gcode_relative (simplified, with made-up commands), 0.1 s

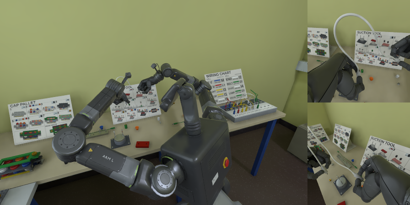R 532 -118 1100, 0 65 -76, 100 1 0, 1, tips 18 34 106, 19 56 107, 6 45 63, -10 43 56, -22 42 51. L 532 5 1090, 1 -54 -84, -100 0 -1, 2, tips 17 -34 106, 18 -56 108, 7 -45 63, -10 -43 56, -22 -42 51. Base. Camera -166 460 1496, 63 -62 -46, -72 -69 -6

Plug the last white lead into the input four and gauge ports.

T1 G91 G1 X0.2 Y8.4 Z-21.6 A1.3 B0.2 C0.2 S0.0
T2 G91 G1 X-0.1 Y-1.5 Z24.8 A2.0 B0.4 C0.1 S0.2
